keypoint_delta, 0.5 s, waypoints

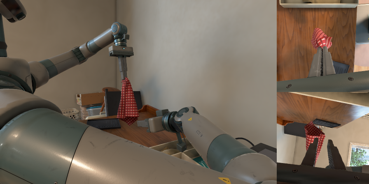R 26 255 650, -49 34 80, -85 0 -52, 26. L -76 81 868, 12 98 -17, -80 0 -60, 2. Base. Camera 423, 0 18 98, 100 -2 0

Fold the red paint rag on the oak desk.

R492506514506496504505496507 L490499491518500507504501509 B500500500
